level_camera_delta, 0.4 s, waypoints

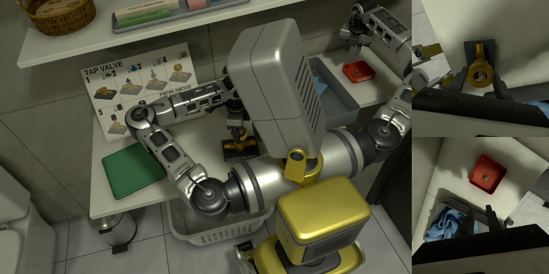R 459 780 1019, 5 99 16, 82 5 -57, 26. L 1 826 711, 1 100 0, 21 0 98, 55. Base. Camera 931, -10 76 64, 99 14 0

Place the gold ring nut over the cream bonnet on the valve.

R500500500 L499531501500500500490 B500500500
